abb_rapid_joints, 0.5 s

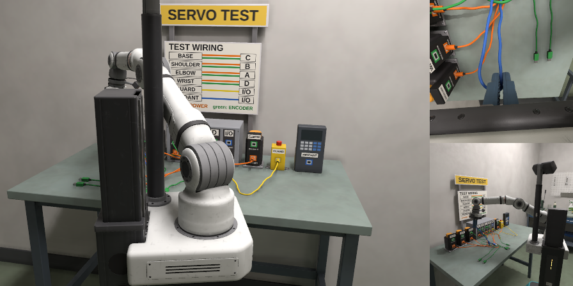R joints -115 55 38 6 81 128, -271 664 249, -13 4 -99, -24 -97 -1, 5. Torso joints 535. Base. Camera -16 -860 557, 11 96 -27, 99 -10 2
MoveAbsJ [-114.6,54.8,38.5,6.1,81.4,128.0], vmax, fine, tool0;
g_MoveTo 4.7;
Set_torso [534.6];
Set_base [0.0,0.0,0.0];

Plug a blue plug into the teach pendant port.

MoveAbsJ [-111.1,45.5,47.1,12.2,78.9,123.7], vmax, fine, tool0;
g_MoveTo 6.7;
